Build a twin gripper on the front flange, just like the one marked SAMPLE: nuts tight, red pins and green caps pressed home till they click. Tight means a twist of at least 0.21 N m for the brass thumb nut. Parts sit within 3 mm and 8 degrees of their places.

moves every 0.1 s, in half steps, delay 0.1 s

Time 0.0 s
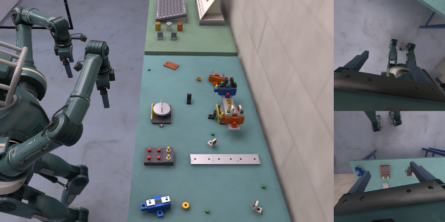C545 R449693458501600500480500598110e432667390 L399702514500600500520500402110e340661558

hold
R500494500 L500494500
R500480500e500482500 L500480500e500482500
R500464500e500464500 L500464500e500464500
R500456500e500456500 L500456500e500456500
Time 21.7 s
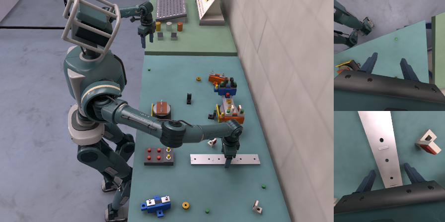C545 R580778446500600500498500600080e516699415 L481727610500600500553500585064e418699641

R500510500
hold
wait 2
R500498500500500500460
R500500500500500500460
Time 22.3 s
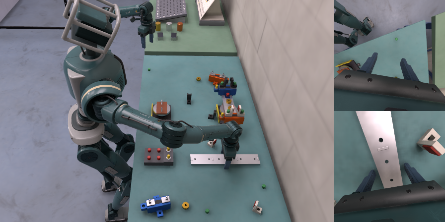C545 R580779446500600500498500600080e516700416 L481727610500600500553500585064e418699641

R500500500500500500460
R500500500500500500460
R500500500500500500460
R500500500500500500490
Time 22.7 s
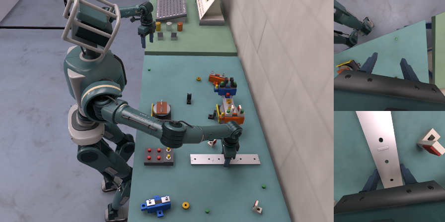C545 R580779446500600500498500600056e516700416 L481727610500600500553500585064e418699641

R500500500500500500490
R500500500500500500490
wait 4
R500484500
R498466504500502500500
R492438516500508500500 L500500500
R478420530500514500500
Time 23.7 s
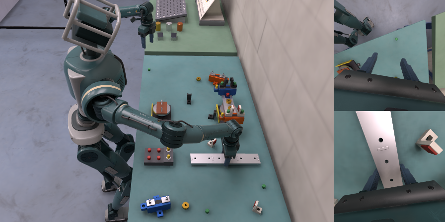C545 R580776446500600500498500600056e515698415 L481727610500600500553500585064e418699641

R458428552500522500500
R441448571500528500500
R431466583500530500500e496472500
R427474591502530500500e502472510
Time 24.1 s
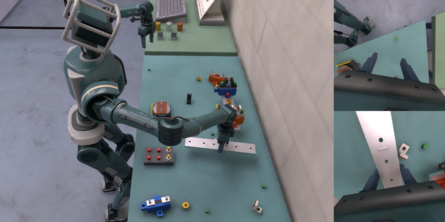C545 R571763457500600499515501599056e513691412 L481727610500600500553500585064e418699641

R425478589502530500500e506474518
R423478591500530502500e510476526
R423478591500530502500e514478534
R425476591500532500500e516476542
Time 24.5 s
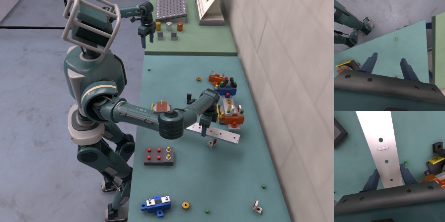C545 R555758476501600500538500592056e514685416 L481727610500600500553500585064e418699641

R425478589500532500500e518478550
R425478591502530502500e517476558
R425478591502530502500e515474564
R427478589500530500500e513474572
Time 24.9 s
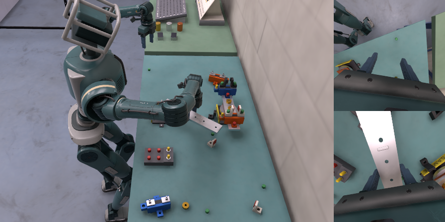C545 R538754496500600500560500580056e518680427 L481727610500600500553500585064e418699641

R427478589500530500500e511474578
R425478589502530500500e507476582
R431480581502528500500e499474580
R437480573500526500500
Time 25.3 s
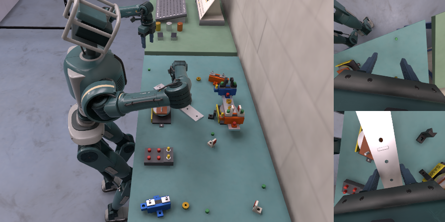C545 R521750516501600500577500563056e520674444 L481727610500600500553500585064e418699641

R456484554500520500500
R474490534502510500500
R488494516502504502500
hold
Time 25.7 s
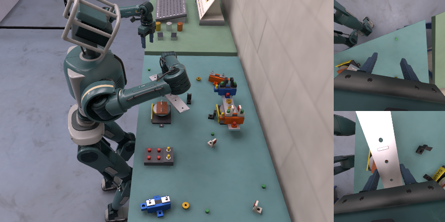C545 R511747528500600500586500551056e519671457 L481727610500600500553500585064e418699641

R500496498500500500500
hold
hold
B501503494
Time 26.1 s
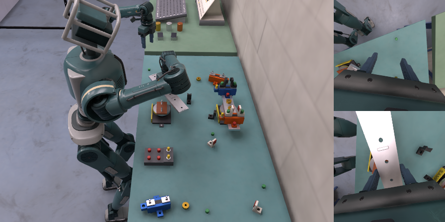C545 R510747529500600500586500551056e519671457 L481727610500600500553500585064e418699641

B502509483
B505516470
B507522459
B509526450
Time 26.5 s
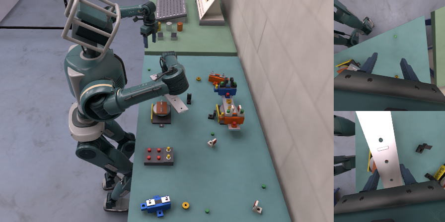C545 R512747528500600500589500546056e517671456 L486727610500600500557500582064e424699644

B510529444
B511532439
B511533437
B511533436
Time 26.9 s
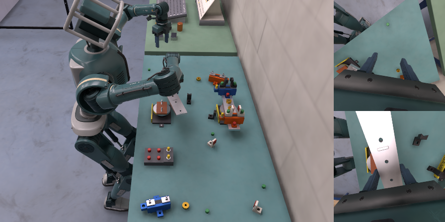C545 R516747525500600500595500531056e509671454 L504727611500600500570500571064e450699655

B511531439
B510529444
B508525452
B507520461
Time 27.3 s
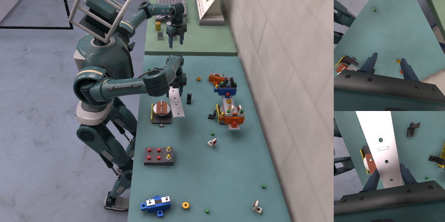C545 R520747522500600500599500510056e497671453 L526727608500600500583500555064e485699662

B505515471
B503509483
hold
hold
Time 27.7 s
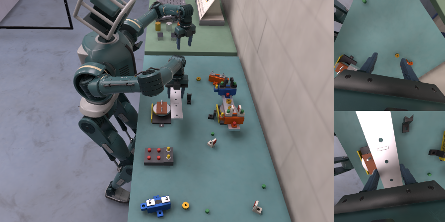C545 R521747520500600500600500503056e494671453 L534727606500600500587500549064e494699663

R500496500
hold
hold
hold
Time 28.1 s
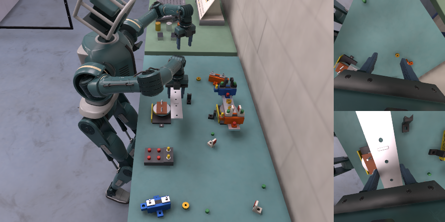C545 R521747520500600500600500503056e494671453 L534727606500600500587500549064e494699663

R498512500
R498526500500502500500
R500532500
R500526500
